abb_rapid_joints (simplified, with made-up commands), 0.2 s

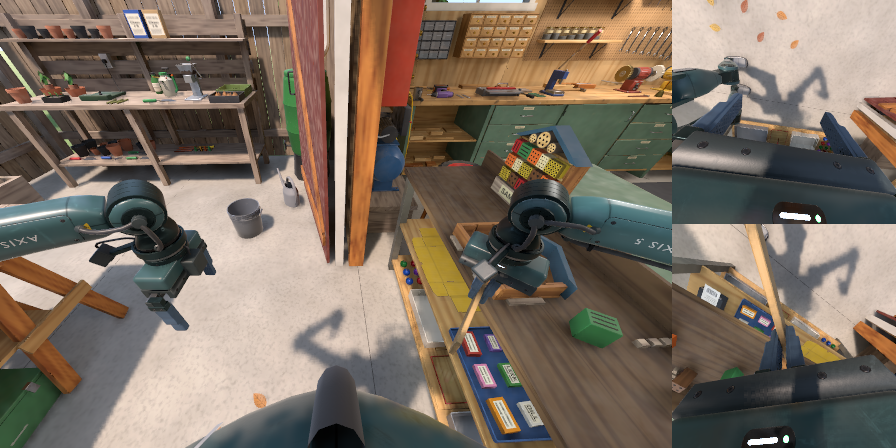R joints 88 68 -93 122 -94 86 -85, 378 -276 189, 0 0 -100, 64 77 0, 7. L joints 93 67 -99 122 -92 84 -35, 377 271 188, 0 0 -100, 100 -1 0, 110. Torso joints 469. Base. Head 0 40. Camera 116 0 586, 77 0 -64, 0 -100 0
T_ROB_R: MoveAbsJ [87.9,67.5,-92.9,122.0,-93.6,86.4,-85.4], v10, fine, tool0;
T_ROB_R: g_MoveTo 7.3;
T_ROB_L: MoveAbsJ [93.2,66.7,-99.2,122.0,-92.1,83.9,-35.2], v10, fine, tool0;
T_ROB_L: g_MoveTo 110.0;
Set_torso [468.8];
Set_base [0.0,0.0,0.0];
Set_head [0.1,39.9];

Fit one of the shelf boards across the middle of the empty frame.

T_ROB_R: MoveAbsJ [88.0,67.6,-92.8,122.3,-93.6,86.4,-85.2], v40, fine, tool0;
T_ROB_R: g_MoveTo 0.0;
T_ROB_L: MoveAbsJ [93.2,67.0,-99.2,122.3,-92.2,83.9,-35.1], v80, fine, tool0;
Set_base [8.9,0.7,-0.9];
